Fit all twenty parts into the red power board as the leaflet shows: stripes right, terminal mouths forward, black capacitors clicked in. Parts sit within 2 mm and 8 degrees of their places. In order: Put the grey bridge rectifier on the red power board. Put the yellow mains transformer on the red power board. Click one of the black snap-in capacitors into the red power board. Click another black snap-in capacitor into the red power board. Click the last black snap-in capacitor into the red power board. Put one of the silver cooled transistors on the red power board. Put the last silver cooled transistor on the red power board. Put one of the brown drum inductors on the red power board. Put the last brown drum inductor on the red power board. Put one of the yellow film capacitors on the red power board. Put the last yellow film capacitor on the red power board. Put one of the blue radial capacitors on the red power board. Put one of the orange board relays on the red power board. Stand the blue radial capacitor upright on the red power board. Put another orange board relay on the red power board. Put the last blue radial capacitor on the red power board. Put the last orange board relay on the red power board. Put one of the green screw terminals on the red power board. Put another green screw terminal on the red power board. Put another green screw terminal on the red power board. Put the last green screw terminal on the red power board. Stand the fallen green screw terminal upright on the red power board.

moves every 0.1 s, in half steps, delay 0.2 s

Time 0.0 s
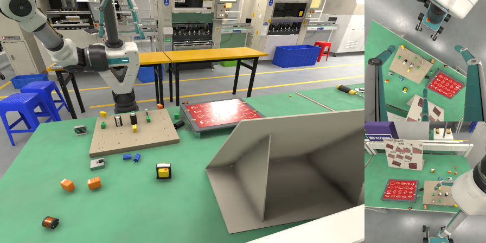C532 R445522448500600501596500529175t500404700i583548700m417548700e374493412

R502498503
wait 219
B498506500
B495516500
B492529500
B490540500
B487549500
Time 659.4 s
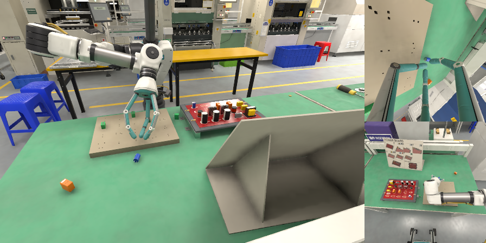C532 R465592372493572431492431428015t500502693i518510699m482510699e380524423

Rt500509495
Rt500509495
Rt500508495
Rt500508494
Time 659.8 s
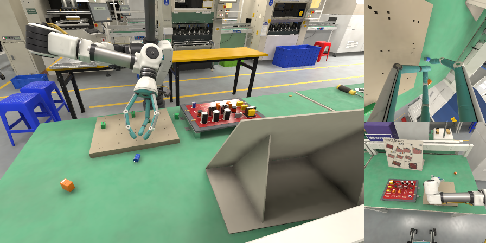C532 R465592372493572431492431428023t500513687i518510699m482510699e380524423

Rt500508494
R500508493t500515488
R498528477500498500500t500514488
R496546461t500514487
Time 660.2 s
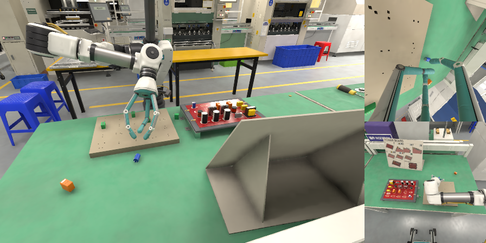C532 R465592372493572431492431428030t500524679i518510699m482510699e380524423

R495554452t500512489e495538489
R495548456500498500500t500511490e497528492
R497536465t500510492e498524494
R499524478t500507494
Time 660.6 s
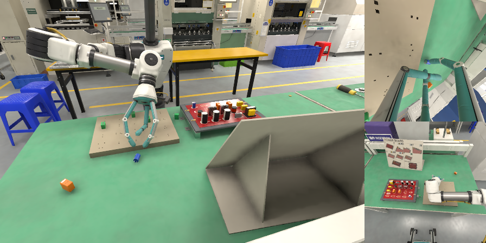C532 R464598367493573432492431428042t500542663i518510699m482510699e380528422

R499514488
hold
hold
hold
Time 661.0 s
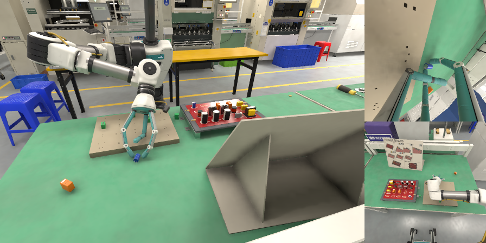C532 R464603362493573432493431427049t500553655i518510699m482510699e380531421

Ri491495501m509495501
Ri488493498m512493498
Ri487493497m513492497
Ri484491494m516491494
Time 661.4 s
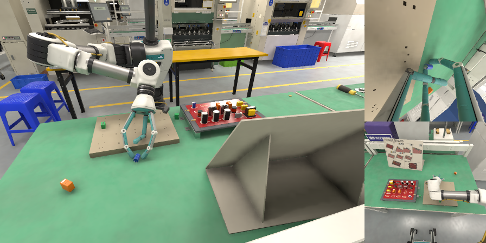C532 R464603362494573432493431428044t500553654i514508700m486508700e379531421

Ri484493494m516492494
Rm516493494
Ri484495495m516495495
hold
hold
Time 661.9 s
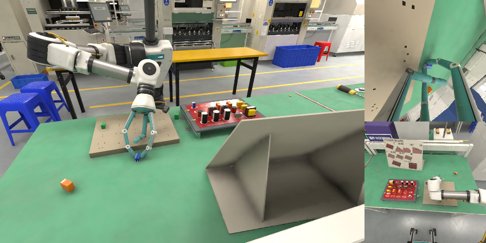C532 R464603362494572431493431428039t500553654i512504699m488504700e379531421

R502482503
R500462503503498500500
R487438509507488510500
R471424518515476521500e462456530
R448432531524460532500e445454540
R432444540531448539500e431458548
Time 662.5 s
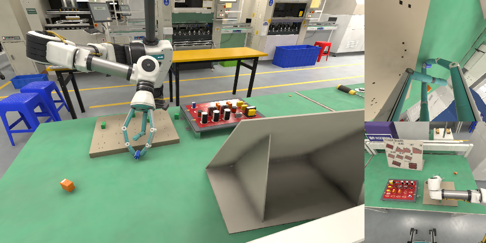C532 R463599362494573432495432427038t500553654i512502699m488502700e378529422

R421462545536436543500
R419472545537430544500
R419480545539426543500
R422486542541422542500
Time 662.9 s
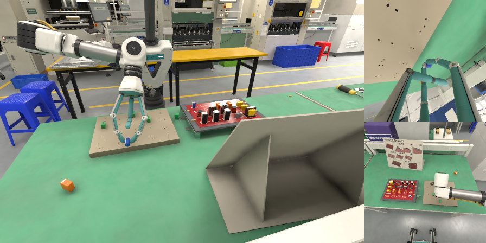C532 R453590368495581442527445421038t500553654i512502699m488502700e368522430

R422488542540420538500
R425490543540416535500e449510535
R422494542540414530500e450516534
R422496542541414525500e452520533
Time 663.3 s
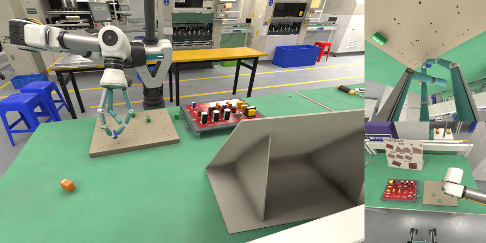C532 R440588375496591459569473433038t500553654i512502699m488502700e357522436

R420496543539414519500e452524533
R419496545536414516500e454528531
R417500546534418512500e453528534
R418506547531424509500
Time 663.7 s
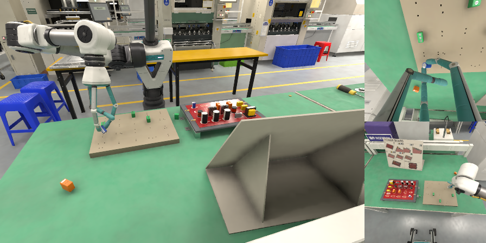C532 R427588383497597478595496469038t500553654i512502699m488502700e349525442

R424512546526436506500
R435516540522450503500
R457528529514468502500
R477534517
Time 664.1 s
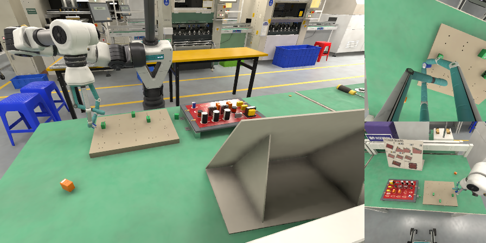C532 R414590391498600494599503512038t500553654i512502699m488502700e341529448

R497530510
R509516506501498502500
R514504505
R516496505502500499500
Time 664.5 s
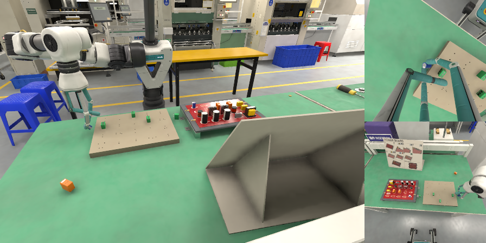C532 R408595394497600499597503526038t500553654i512502699m488502700e337534450

R516490505500500497500
R514490505
R514490505500500497500
R515492507500500497500
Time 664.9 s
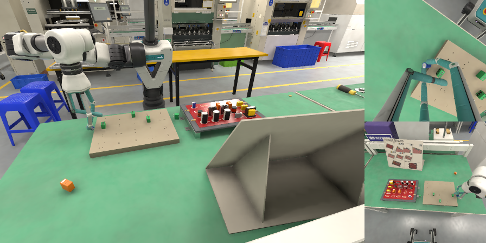C532 R410595395498600500596502526038t500553654i512501699m488502700e338533449

R516492505500500497500
R515494507500500497500
R511494505
hold
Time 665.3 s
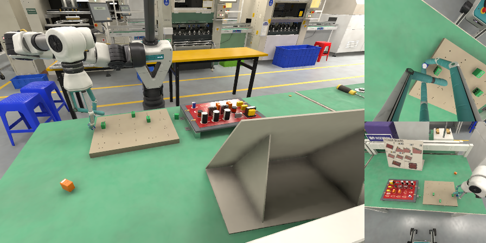C532 R413594395499600500596501526038t500553654i511501699m489501699e339533449

hold
hold
hold
hold
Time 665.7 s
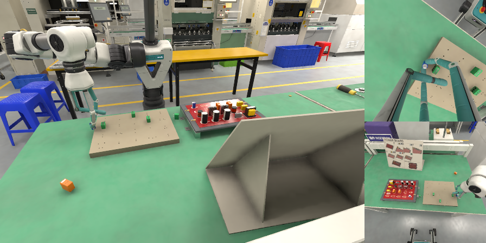C532 R414594396500600501596500526038t500553654i511500699m488501699e339532448

hold
R504496502
hold
hold
hold
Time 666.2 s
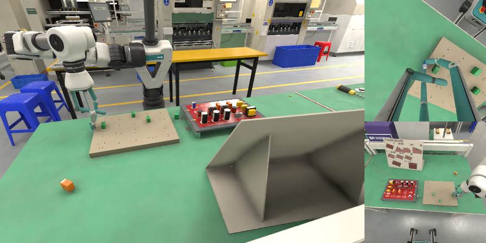C532 R414594396500600501596500526038t500553654i511500699m488501700e339532448

hold
R502480503500502500500
R506464505500508500500e504484502
R531450509502518499500e520468490
R562448517503530500500e538456477
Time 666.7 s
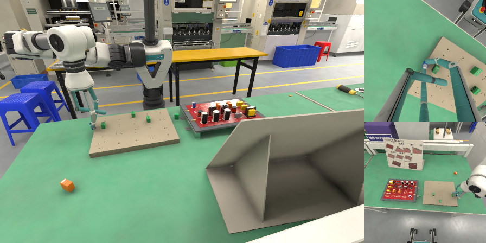C532 R414593396500600501597500526038t500553654i512500699m488501700e340532448

R594456523504542499500e559448462
R614466528506554501500e570446456
R621476530506562501500e577446456
R624482531506568501500e582444460
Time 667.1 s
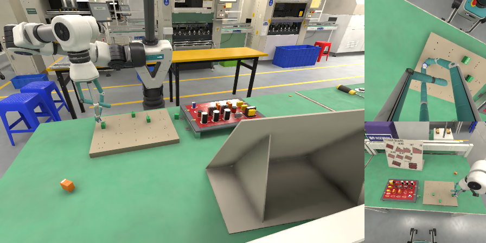C532 R422586398500600502599499513038t500553654i512500699m488501700e345525446

R622488532506572501500e584448463
R620492531508576501500e587450466
R617496531508578501500e589454469
R616496529508578504500e592456473
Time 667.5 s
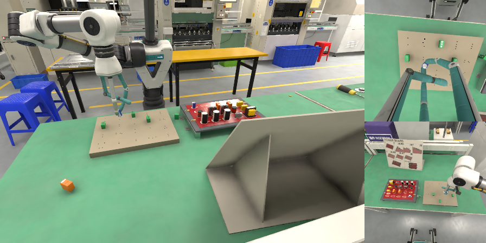C532 R441583402500600505597501477038t500553654i512500699m488501700e358515439

R616498529508578504500e596460475
R616498529508578504500e599460480
R616500529508578504500
R616500529508578507500
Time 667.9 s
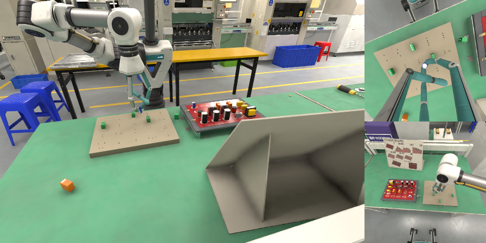C532 R460583407501600509578505438038t500553654i512500699m488501700e374507435

R618500530508578507500e604480483
R620498531509576509500e602494480
R621498530509572509500e608494485
R621500530509570509500
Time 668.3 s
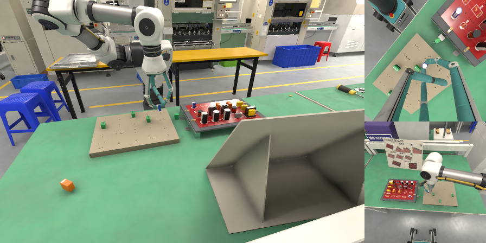C532 R478583412502599513545511411038t500553654i512500699m488501700e391501433

R621500530506564508500
R618502530505556506500e605512490
R606504526505544506500e589522489
R588508522504534505500
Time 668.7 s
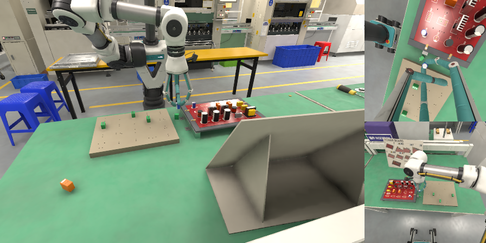C532 R498583417502599517506517402038t500553654i512500699m488501700e409499432

R562514517502522503500
R537518513500514500500
R518516507
hold
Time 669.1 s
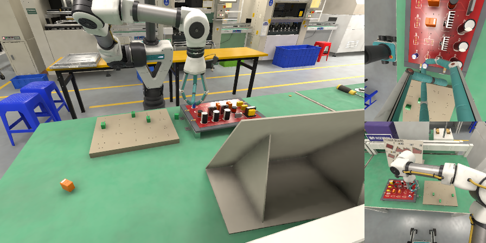C532 R513585421502598518485519403038t500553654i512500699m488501700e423501431

hold
hold
hold
hold
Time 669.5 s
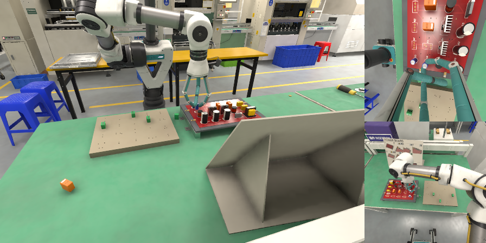C532 R515587422503598518482518403038t500553654i512500699m488501700e424502431

R501498502
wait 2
R501502502504500499500
R501506502510500497500
R500510500513500498500
R501510502510500497500
R502506503
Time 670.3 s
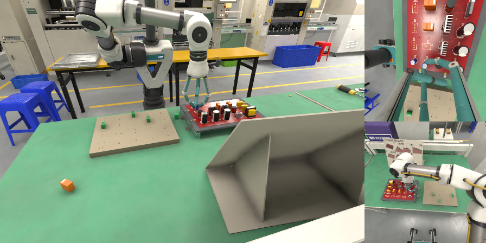C532 R515587422504598520482520404038t500553654i512500699m488501700e424503430

R502504503
R501504502
R501506502
R501506502
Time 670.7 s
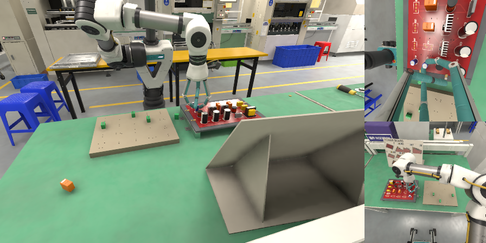C532 R515589422505597525482525405038t500553654i512500699m488501700e424506428

R500506503
R500504503
hold
hold
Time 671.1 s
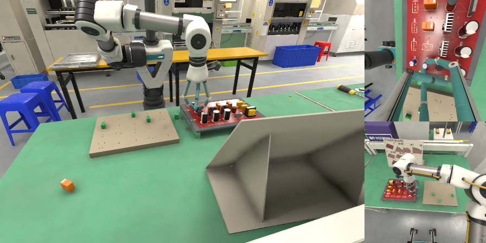C532 R515590422505597525482525405038t500553654i512500699m488501700e424506428

R501500502
hold
Ri508505499m492505499
Ri507504498m493504498
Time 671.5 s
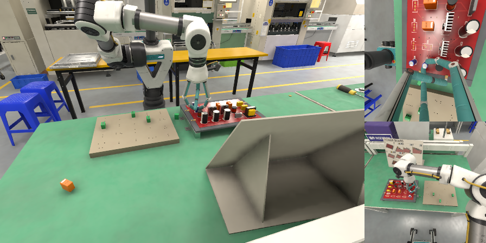C532 R515590422505597525482525405038t500553654i512500699m488501700e424506428

hold
Ri508506500m492506500
Ri503506502m497505502
Ri501505502m499505502
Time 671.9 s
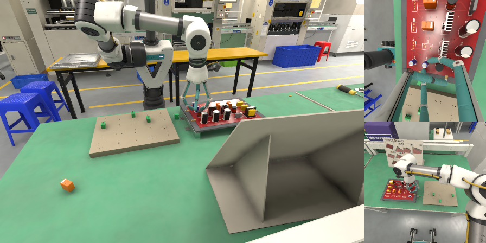C532 R515591422505597525482525405048t500553654i518504697m482505698e424506428

Rm502502501
Ri498501500m502501500
Ri499501500
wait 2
R500480503t500440542i496498500m504498500
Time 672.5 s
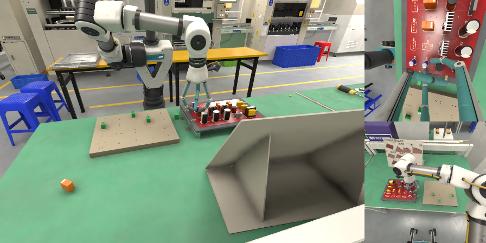C532 R515590422505597525482525405053t500553654i520511699m480511700e424506428

R497460500500502500500t500432542i501501500m499501500
R477450479500508503500t500439531i506504500m494504500e489484508
R453454455498516504500t500460508i513508500m488508500
R425468428497528510500m490506500
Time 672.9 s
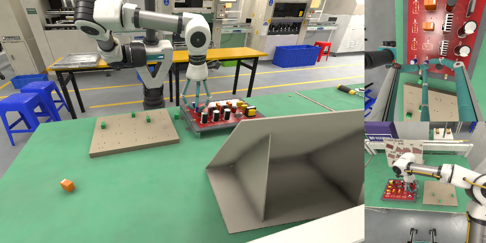C532 R515587421505597525482525405020t500494695i519510699m481510700e423506428

R409480410495538511500t500485502m494504500
R401488402495546514500e447498499
R397494400495552514500e450498499
R395496401493556515500e451496504
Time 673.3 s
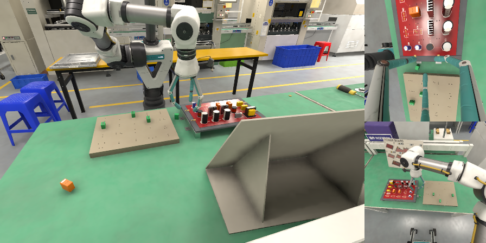C532 R503582409505597522466523409057t500465699i531518699m470517700e417503429

R398496401493558515500e452510495
R399496403492560513500e451524487
R400498404492562513500e458524486
R400498404492566513500e465516493
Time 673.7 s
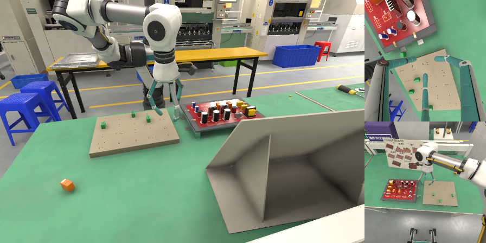C532 R487582392504598518438517423058t500465700i531518699m470518700e408502429

R404496406492566513500e475512496
R407494407491566511500e473526487
R406496405491566511500
R403500405491566511500
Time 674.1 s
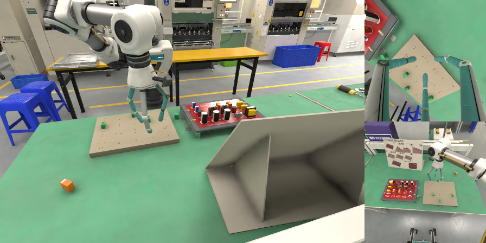C532 R471582376503599513414509450058t500465700i531518699m470518700e401505428

R404498406490566510500
R404498406491564509500
R402498403490562507500e508526484
R400502400492560506500e521530482
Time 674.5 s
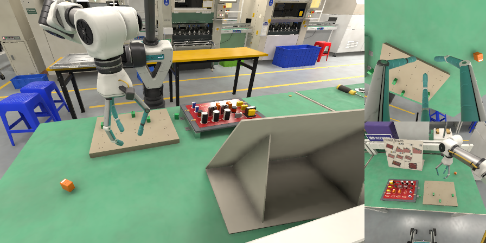C532 R455582360502600508401503485058t500465700i531518699m470518700e397508427

R400502400492558506500
R401506406492552506500
R406516412492546506500
R419526423492536503500
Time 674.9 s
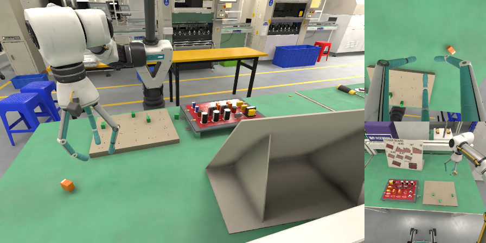C532 R440582343501600504402500518058t500465700i531518699m470518700e398512424

R436532440494528502500
R458536464494518502500
R478538484497512502500
R492528499
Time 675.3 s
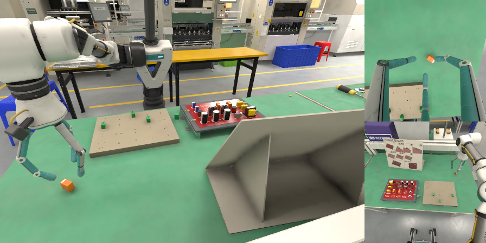C532 R427587330500600501407500538058t500465700i531518699m470518700e404521420

R498514504
hold
hold
hold
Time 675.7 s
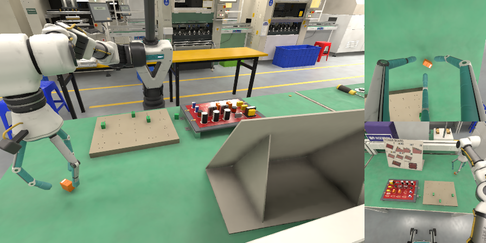C532 R425592328499600500409499541058t500465700i531518699m470518700e404524419

R500512507500498500500t500506500i495497500m505497500
R500524510t500511500i491495500m510494500
R500530510t500512500i490494500m510494500
R500526507t500512500i490494500m511494500
R502516506t500512500i490494500m511494500
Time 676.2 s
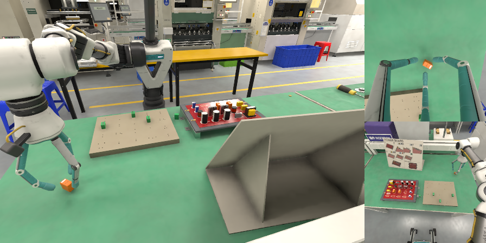C532 R425594328499600500408499540043t500473700i525514699m476514700e403525419

R502510506t500506500i490494500m509495500
Rt500505500i496498500m505497500
R501502504t500501500m501499500
Rt500505499i495498498m506497498
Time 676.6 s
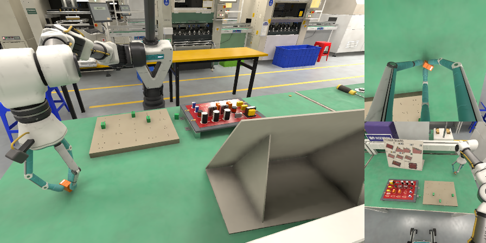C532 R425597328499600500408499540017t500485700i514507700m487507700e401525418

R501500504t500508497i489494496m512493495
R502496506t500513495i483491493m518490492
R502490506t500509497i486493495m515493494
R499474506
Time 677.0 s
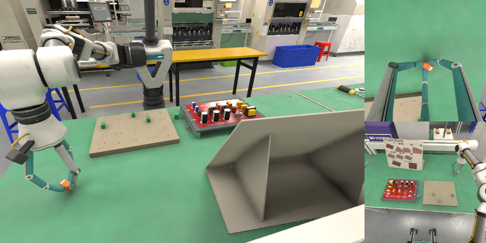C532 R425598328499600500408499540012t500489698i513506699m488505699e401526418

R499456506i485493494m515493494
R504428509500494500500
R517408517500488500500t500508497m516493494
R542404541500476500500i484493494
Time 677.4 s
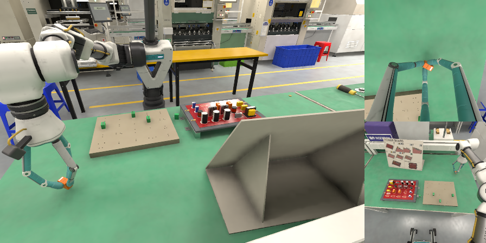C532 R425594328500600500408499540011t500490698i512506699m488505699e402525419

R566416566498466501500m517493494
R584438587498456501500
R594458598500452500500t500509497i483493494e462450530
R599476601502446499500e473460524
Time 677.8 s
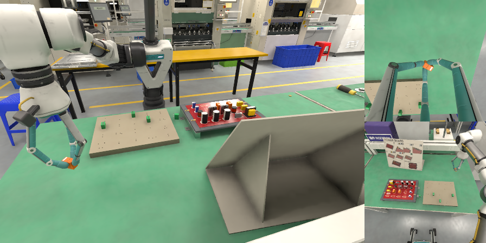C532 R431580334499600500404499527011t500491698i512506699m489505699e402518421

R599484601502442499500
R598490600502440499500
R595494596502438499500
R594498595502436499500t500508497m518492493e505490504
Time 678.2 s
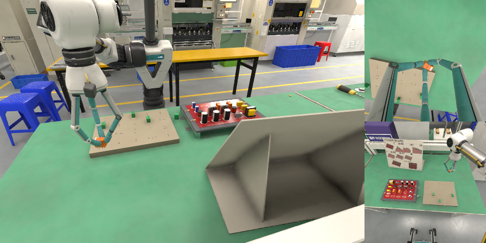C532 R447576350499600499400499497011t500491698i512506699m489505699e395510426

R595498592502434499500e511490505
R595496592500432500500e516494501
R595496592500432500500e523496498
R592500591502430499500e529496496
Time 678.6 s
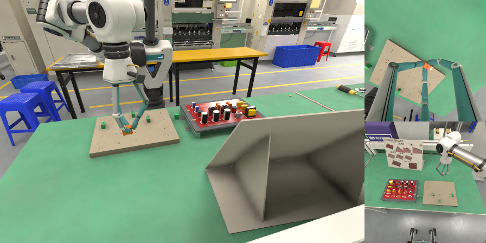C532 R462576365500600499407499462011t500491698i512506699m489505699e394507428

R592500591502432499500
R592498591502430499500
R593498593502432499500
R595500592502432499500
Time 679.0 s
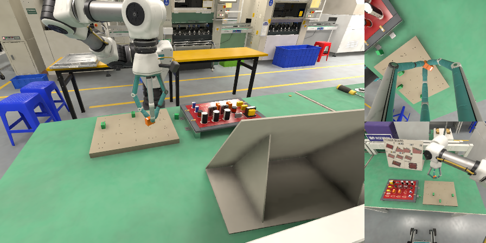C532 R476576379500600499428499430011t500491698i512506699m489505699e398505429

R596500594500432500500i482493493m518493493e552502494
R596496594500434500500e559496499
R597496595500436500500
R598498597502438499500
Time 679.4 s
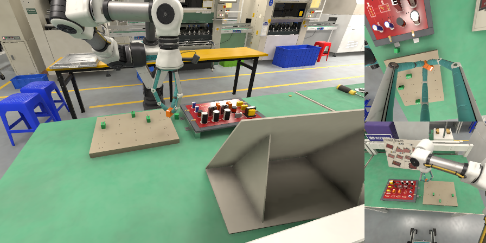C532 R491576394500600499460499408011t500491698i512506699m489505699e405504428

R598502597502440499500
R601502597502442499500e577508501
R601504597500446500500e584506506
R597508595500452500500e586506509
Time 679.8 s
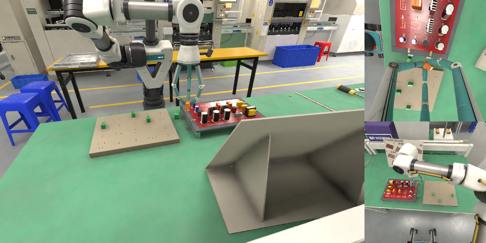C532 R507576409500600500493500400011t500491698i512506699m489506699e416504429

R589516588500460500500m519494493e580512508
R570534568502470499500e561518502
R548546549502480499500e544524495
R526550528
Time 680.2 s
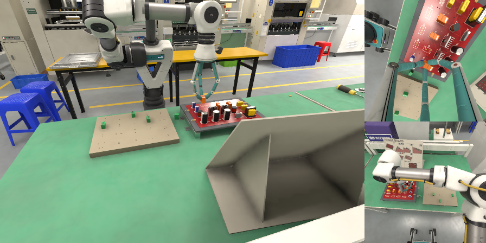C532 R522578424500600500520500402011t500491698i512506699m489506699e429504431

R511544515
R505528506499498498500
hold
Rt500507498i481494493
